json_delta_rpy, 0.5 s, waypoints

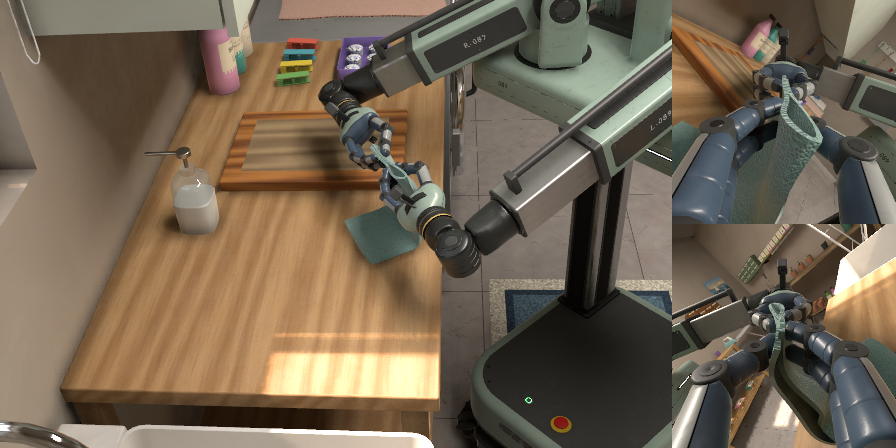R 469 -230 144, 34 94 3, 73 -24 -64, 2, tips 0 -12 146, 12 7 148, -12 7 147. L 488 -164 142, -31 -95 -1, -73 24 64, 3, tips 0 12 146, 12 -8 148, -12 -8 147. Camera 1302 800 1051, -45 -64 -62, -77 63 -9

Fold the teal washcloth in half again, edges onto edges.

{"right": {"position": {"x": 2.4, "y": -0.7, "z": -3.0}, "rotation": {"roll": 0.8, "pitch": 2.3, "yaw": -0.2}, "grip": 0.00, "thumb": {"thumb_x": 0.0, "thumb_y": 12.3, "thumb_z": -5.3}, "index": {"index_x": 0.0, "index_y": -10.4, "index_z": -4.6}, "middle": {"middle_x": 0.0, "middle_y": -9.3, "middle_z": -4.1}}, "left": {"position": {"x": 2.3, "y": -0.8, "z": -2.9}, "rotation": {"roll": 0.8, "pitch": 2.3, "yaw": 0.2}, "grip": 0.00, "thumb": {"thumb_x": 0.0, "thumb_y": -11.5, "thumb_z": -4.7}, "index": {"index_x": 0.0, "index_y": 9.7, "index_z": -4.1}, "middle": {"middle_x": 0.0, "middle_y": 9.3, "middle_z": -4.0}}}
